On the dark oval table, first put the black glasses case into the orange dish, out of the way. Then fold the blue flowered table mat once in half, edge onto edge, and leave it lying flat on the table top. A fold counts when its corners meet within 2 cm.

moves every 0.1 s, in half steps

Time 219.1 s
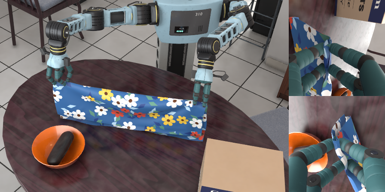C544 R420760531494597479555521581000t518491630i519507631m481522629r481507627e449735609 L557760505487575435491434425000t518496628i519480629m481478629r481493626e608727603

hold
hold
R504496505
hold
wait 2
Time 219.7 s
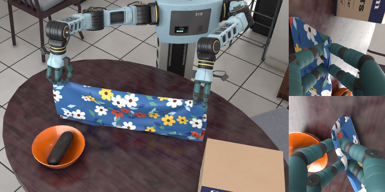C544 R420760531494598479555521581000t518491630i519507631m481522629r481507627e449735610 L557760505487575436491434425000t518496628i519480629m481478629r481493626e608727603

R502498504
hold
hold
hold
R501496496494500501500 L500498497494500501500
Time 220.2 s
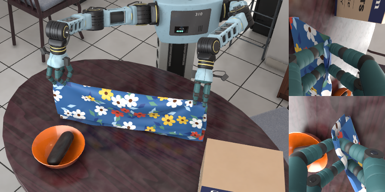C544 R420760531494597478555521581000t518491630i519507631m481522629r481507627e449735610 L557760505487575435491434425000t518496628i519480629m481478629r481493626e608727603

R500496490492500501500 L499498492490500503500
R499496484489500502500 L498498486488500503500
R499496484489500502500 L501500486488500503500
R500498490 L500500490490500503500
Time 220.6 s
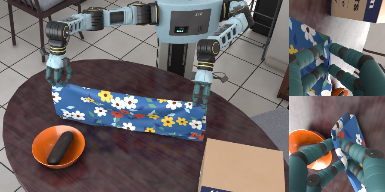C544 R420759528493596473555526580000t518491630i519507631m481522629r481507627e449736610 L556760502486571431492430429000t518496628i519480629m481478629r481493626e608727603

R501500498 L501502498
R504506515499500502500 L504506515504500498500
R508512530502500501500 L508512530514500498500
R510522544 L509522542522500497500
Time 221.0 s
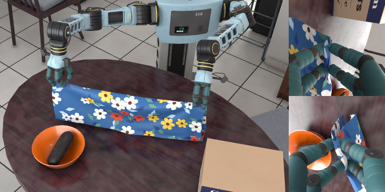C544 R420761531493596473554527580000t518491630i519507631m481522629r481507627e446737612 L556762504486573433492432427000t518496628i519480629m481478629r481493626e610727603

R511532553 L512532548526500495500
R512544558 L511544553529500494500
R514554562498500499500 L513554557529500494500
R515564571494500498500 L513564564529502494500
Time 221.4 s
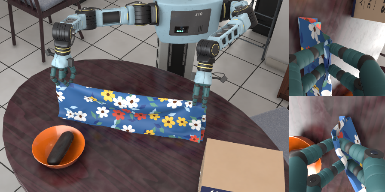C544 R422768539492596472554528579000t518491630i519507631m481522629r481507627e439744623 L558770513488583445490444418000t518496628i519480629m481478629r481493626e612727603

R516572579490500500500 L515572571526502495500
R516580586488500499500 L516578576521502495500
R518586590488500499500 L518580580518500496500
R519588593488500499500e491566617 L517582582512502497500e541490505
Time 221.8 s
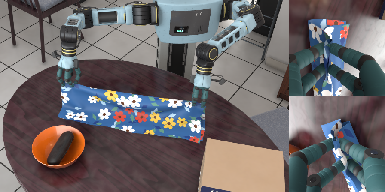C544 R424782553491593465554534577000t518491630i519507631m481522629r481507627e433755641 L560783525490589455488454412000t518496628i519480629m481478629r481493626e619726603

R519590593488500499500e502566616 L517584582510502497500e536488509
R519588589488500499500e513564611 L516580579507502498500
R518582583491500498500 L516576576
R516570569494502498500 L514564565
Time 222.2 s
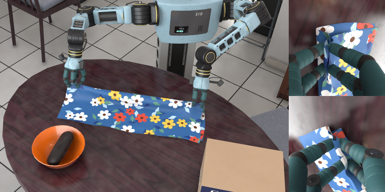C544 R426794565491591460554538575000t518491630i519507631m481522629r481507627e434765661 L562795536491590457487457411000t518496628i519480629m481478629r481493626e625723605

R513556557 L512552551
R508536536 L508532533501502498500
R505518521
hold
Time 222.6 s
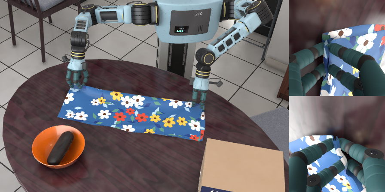C544 R428802572491591459555539574000t518491630i519507631m481522629r481507627e437768669 L563801543491590458486457411000t518496628i519480629m481478629r481493626e627723605

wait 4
R502498501
R500498500 L500498500
hold
hold
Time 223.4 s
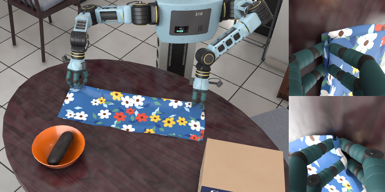C544 R427802572491591459555538574000t518491630i519507631m481522629r481507627e437768669 L563802543492591458486457411000t518496628i519480629m481478629r481493626e627723605

hold
hold
R500508503 L502508507500498500500
R502516504500498500500 L503516510
R502516504 L503516510
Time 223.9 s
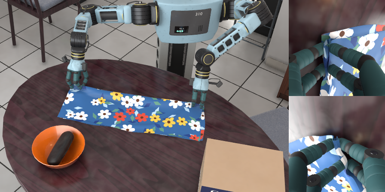C544 R427803572491591459555538574000t518491630i519507631m481522629r481507627e437768670 L563803543492591458486457411000t518496628i519480629m481478629r481493626e627723605

L502510507
hold
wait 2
Rt500530480i500457462r500532468 Li500540476m500540476r500469470
Rt500522487i500467475m500467484r500521481 Lt500486489i500533484m500533484r500480482
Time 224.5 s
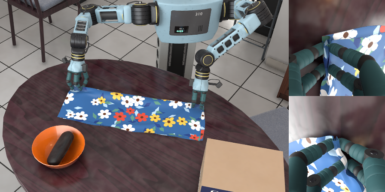C544 R428805572492591459555538574000t518491630i519507631m481522629r481507627e437768670 L563804544492591458486458410000t518496628i519480629m481478629r481493626e627723605

Rt500504497i500491493m500484496r500496498 Lt500507499i500516496m500517496r500505499
Rt500491500i500510499m500497501r500476503 Lt500522502i500502501m500503501r500524504
Rt500488501i500513500m500500502r500473504 Lt500523503i500498502m500500502r500527505
Rt500488502i500515501r500475504 Lt500520503i500494503r500524504
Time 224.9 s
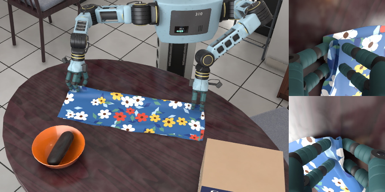C544 R428805572492591459555538574013t518484630i519513630m481518630r481489630e437768670 L563804544492591458486458410015t518514630i519483630m481483630r481511630e627723605

Rt500495501i500508501r500489501 Lt500507501r500511501
Rr500498500 Lt501500500i500499500m500499500r500502500
Rt500501500 Lt500497500
Lt500498500
Ri500503501
Ri500504501
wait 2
R502500504503496500500i500505502 L501498506504500501500
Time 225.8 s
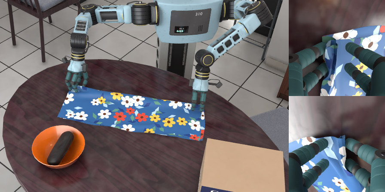C544 R428804572492591459555538574023t518480631i519519630m481520631r481479631e437768670 L563804544492591458486458410024t518520631i519480631m481480631r481520631e627723605

R502498507507492500500 L503498510508500499500
R503498510512490501500 L503498512511498498500
R503498512513490502500 L503500512512498497500
R503498512513488502500i500505501 L502500514514498498500
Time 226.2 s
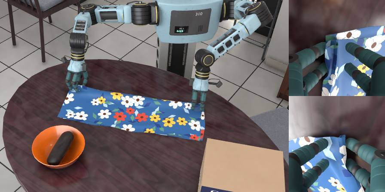C544 R428804574493593464551535579024t518480631i519520631m481520631r481479631e436767669 L564804545493593463487463408024t518520631i519480631m481480631r481520631e627724605

R503498512513488499500 L502498514514500498500
R503498512513488499500 L504498515514500498500
R503498512514488501500 L504498515514498498500
R503498512513488502500i500501500 L504498515512498497500
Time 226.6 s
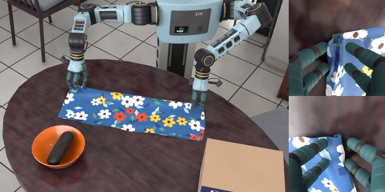C544 R428804576495595470545528585027t518480631i519523632m481520631r481479631e435766667 L564804547495595471487470405024t518520631i519480631m481480631r481520631e627725604

R503498512513488502500i500498500e496500485 L502498514512500497500
R505498516513488502500i500497499e497500488 L504500518512500497500
R506498519514486501500i500497499 L505500521512502497500
R505498524514484501500 L505500524511502498500
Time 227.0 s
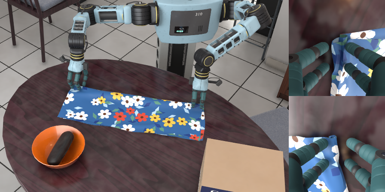C544 R429805578496597478539522590025t518480631i519521631m481520631r481479631e435765665 L564804550496597478486477404024t518520631i519480631m481480631r481520631e627726604

R507498525513484499500 L507500525511502498500
R505500526512484501500 L505500526511502498500
R505500526512484501500 L505500526512502497500
R506500532512484501500 L506500532512502497500
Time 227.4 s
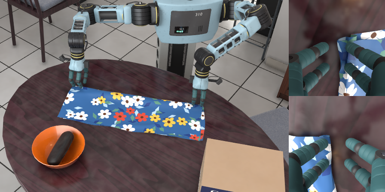C544 R429805582498599484530516594025t518480631i519521631m481520631r481479631e435765666 L565804554497599484485484403024t518520631i519480631m481480631r481520631e627726604

R509498539512484501500 L509500539511502498500
R510494547512484501500 L510496547510504497500
R511484550507484500500 L512486551507504498500
R510458547502488501500 L511460550503504500500
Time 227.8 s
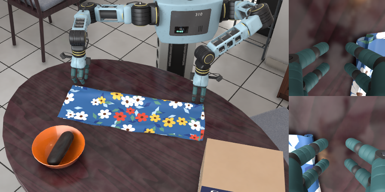C544 R430804588498599490522511597025t518480631i519521631m481520631r481479631e436765669 L566804560498599489483489402024t518520631i519480631m481480631r481520631e630725605

R508430540497492500500e507488528 L510430544497502500500
R508402536493498502500e505472524 L508402543493500502500
R507386535492500501500e504454525 L509384542492500501500
R508386530492500501500e503446522 L508384540492500501500
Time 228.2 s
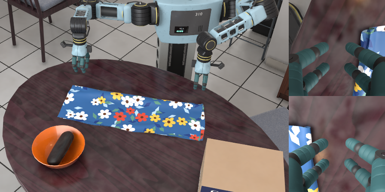C544 R432790595497599487518514597025t518480631i519521631m481520631r481479631e437761674 L568790568498599486482486403024t518520631i519480631m481480631r481520631e635717610

R507398528492500501500e503448520 L508398536492500501500
R506430519e503462512 L507432525
L503464512
R503484502
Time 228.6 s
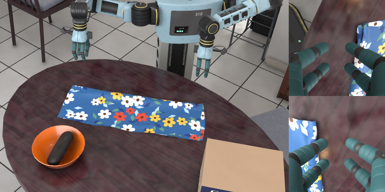C544 R432778598497598483518517597025t518480631i519521631m481520631r481479631e438755677 L569778572497598483482482403024t518520631i519480631m481480631r481520631e638712616

hold
hold
L502498504
R516502495t500505500i500495500m500494500r500504500e499492494 L494502501502500501500t500495500i500504500m500505500r500496500
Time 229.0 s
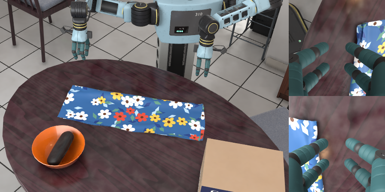C544 R432777598497599483518517597025t518480631i519521631m481520631r481479631e438754677 L568777572497598483482483403024t518520631i519480631m481480631r481520631e638712616

R540508480503500500500e495478486 L480508493505500504500
R569516464506500499500t500505500i500495500m500494500r500504500e488472469 L462516484505500506500t500495500i500504500r500496500
R591522450506500499500t500505500i500495500m500494500r500504500e482478447 L448522477508502509500t500495500i500504500m500505500r500496500
R607526442507500498500t500505500i500495500m500494500r500504500e478486422 L439524475509502512500t500495500i500504500m500505500r500496500
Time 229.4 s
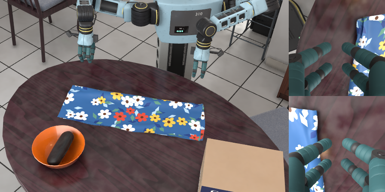C544 R439779594497599485518515597014t518485631i519516631m481514631r481483631e436751673 L564778571495599485482485403014t518515631i519484631m481485631r481516631e634714613

R615528438507500498500t500505500i500495500m500494500r500504500e477492406 L435526474509502512500t500495500i500504500m500505500r500496500
R618528438507500498500t500505500i500495500m500494500r500504500e480498391 L433526473509500512500t500495500i500504500m500505500r500496500
R621528437507498498500t500505500i500495500m500494500r500504500 L433528473509500512500t500495500i500504500m500505500r500496500
R621530437507500498500t500505500i500495500r500504500 L433528473509500512500t500495500i500504500m500505500r500496500
